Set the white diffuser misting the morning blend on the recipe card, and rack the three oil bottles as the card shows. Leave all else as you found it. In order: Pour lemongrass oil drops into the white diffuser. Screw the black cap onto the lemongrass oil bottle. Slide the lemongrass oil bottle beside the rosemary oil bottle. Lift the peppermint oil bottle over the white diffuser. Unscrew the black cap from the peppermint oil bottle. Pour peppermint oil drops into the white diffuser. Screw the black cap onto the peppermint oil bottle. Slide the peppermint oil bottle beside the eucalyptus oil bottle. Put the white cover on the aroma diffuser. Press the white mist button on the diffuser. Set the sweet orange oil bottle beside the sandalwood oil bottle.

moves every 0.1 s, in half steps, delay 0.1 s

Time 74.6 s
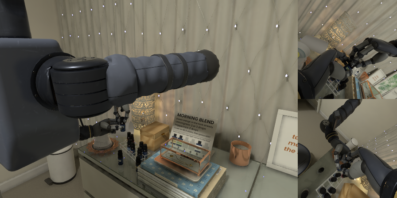C517 R466586452500600501413500549014t516531624i524559626m506560625r490542556l478542551e536516382 L465595452599503484484501401018t515470624i524436625m507437625r490460563l479461557e354561471

Ll500500498
Lr500500497l500500498
hold
Lr500500497l500499498
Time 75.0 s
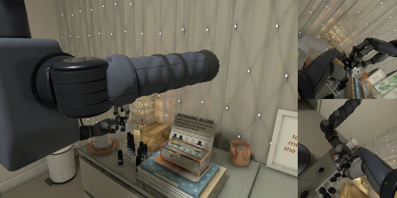C517 R466586452500600501413500549014t516531624i523559626m506560625r490543556l478542551e536516382 L465595452599503484484501401018t515470624i524437625m506437625r491460560l479461554e354561471

hold
hold
R500500500500524500500t500517495i499489496 Lr499499499l500499498
R500500500500550500500
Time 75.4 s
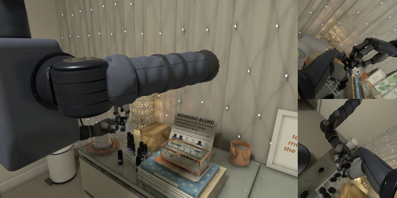C517 R466586452500600501414500551014t515531624i523559626m506560625r490543556l478542551e536516382 L465595453599503484484501401018t515470624i524437625m506437625r491460558l479460553e354561471

R500498500500558500500e499458494
R498498500500556500500e503500494 Li497516494r500499499l500499499
R500500500500558500500m500492497e505524497
R500500502500560500500
